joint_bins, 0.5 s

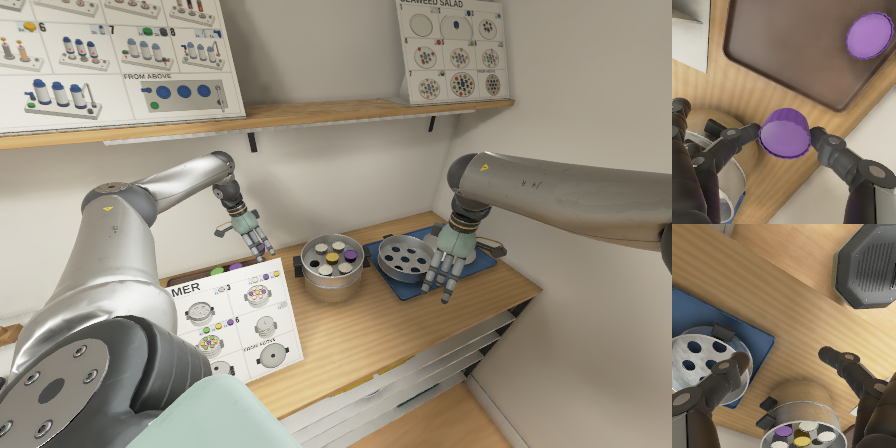R joints 118 -15 -133 55 -60 49 -18, 625 62 239, 0 0 -100, -100 -2 0, 65, tips 0 -42 145, 23 102 129, 0 40 147, -23 102 129. L joints 102 77 -108 60 -85 19 -32, 456 640 143, 8 -22 -97, 26 95 -20, 43, tips 0 32 145, 23 -87 140, 0 -28 146, -23 -87 141. Torso joints 801. Base. Head 36 35. Camera 127 56 684, 66 47 -58, 58 -81 0

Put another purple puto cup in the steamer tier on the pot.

129 128 128 128 127 129 128 132 128 128 128 128 128 128 128 128 128 128 128 128 170 90 71 152 141 158 136 56 128 128 128 128 128 128 128 128 128 128 128 128 126 128 128 128 128 128
